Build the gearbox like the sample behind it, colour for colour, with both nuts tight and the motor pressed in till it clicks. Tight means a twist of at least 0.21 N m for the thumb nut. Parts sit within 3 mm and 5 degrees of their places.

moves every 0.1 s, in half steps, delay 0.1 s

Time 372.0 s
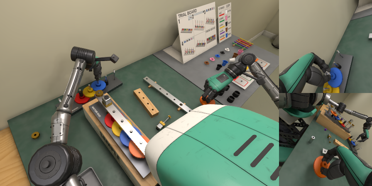C549 R594637367496600498410496457017t515533625i524564625m506566626r490541559l479541553e662624321 L460630385500600502510502401007t515468625i524449625m506442626r490458557l478459552e457606279

R448488522
R438494524500498500500
R433496525
R434500523m501496498r500501499
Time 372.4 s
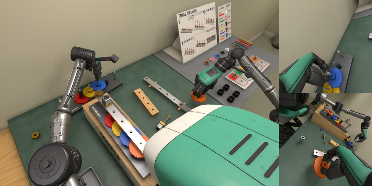C549 R582635372497600498410496456017t515533625i524564625m506566626r490541559l479541553e658621331 L460630385500600502510502401007t515468625i524449625m506442626r490458557l478459552e457606280

R433500525t501508498i499496499m501495498
R431500526t501509497r500501498l500500499
R429500526502498501500l500501499
R430498525r499501498
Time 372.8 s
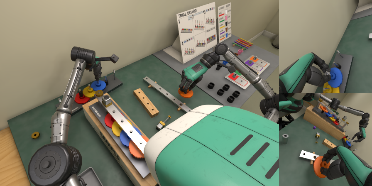C549 R567635378497600497411496455017t515533624i524564625m507566625r490542558l478541552e650617342 L460630385500600502510502401007t515468625i524449625m506442626r490458557l478459552e457606280

R431498523l500501499
R431498523
R431498523
R431500523502498501500e449482536
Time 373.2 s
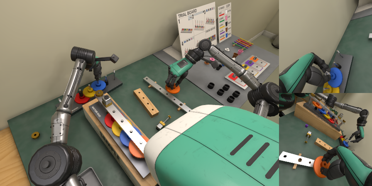C549 R552635383497600498411496455017t515533624i524564625m507566625r490543556l478542551e640613353 L460630385500600502510502401007t515468625i524449625m506442626r490458557l478459552e457606280

R431500523
R431498526
R430500525
R428500524
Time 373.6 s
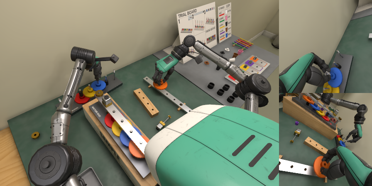C549 R534635390496600498411496454017t515533624i524564625m507566625r490543556l478542551e623610362 L460630385500600502510502401007t515468625i524449625m506442626r490458557l478459552e457606279

R431500523502498501500
R432498522e434486520
R432498522
R434500523
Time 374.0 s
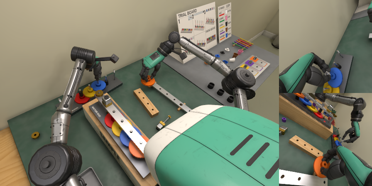C549 R521635394496600498412496453017t515534624i524564625m507566625r490543556l478542551e612608366 L460630385500600502510502401007t515468625i524449625m506442626r490458557l478459552e457606280

R440500523
R444500521500498500500
R449498517
R456498515
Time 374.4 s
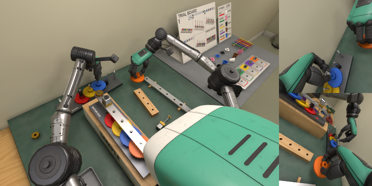C549 R508635399496600497412495452017t515534624i524564625m507566625r490543556l478542551e597607369 L460630385500600502510502401007t515468625i524449625m506442626r490458557l478459552e457606280

R463500513t500507499
R468500510t500506499m499496499r500500501l501499501e461490494
R475498508i499497499
R481496505m500497499
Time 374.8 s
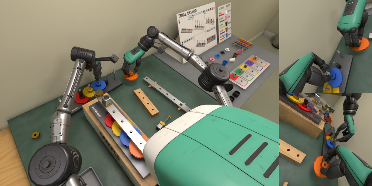C549 R500635402496600497412495452017t515533625i524564625m506565625r490543557l478542551e585606368 L460630385500600502510502401007t515468625i524449625m506442626r490458557l478459552e457606280

R487500503r500500501l500499501
R492498504502500501500
hold
hold
